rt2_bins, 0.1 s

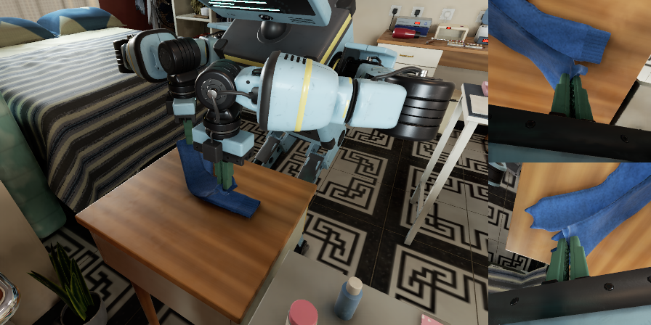R 470 -29 251, 0 0 -100, 69 73 0, 4. L 539 160 250, 1 0 -100, -17 99 0, 3. Base. Camera 858 478 620, -63 -52 -58, -64 77 1

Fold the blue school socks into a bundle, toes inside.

0 127 128 128 128 128 128 240 127 128 128 128 128 128 255 128 128 128
